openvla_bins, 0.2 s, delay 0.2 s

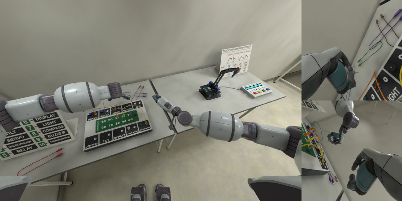R 52 -3 762, -28 -23 93, -66 -66 -36, 5, tips 24 40 133, 27 77 136, 9 54 93. L -325 -30 794, -56 52 65, 11 82 -57, 0, tips 24 -43 133, 27 -69 136, 9 -56 78. Base. Head 0 51. Camera 741, 0 -63 -78

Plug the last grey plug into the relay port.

128 128 128 128 128 128 11 128 128 128 128 128 128 128 128 128 117 145 121 130 122 155 0 128 128 128 128 128 128 128 128 128 128 128 128 128 128
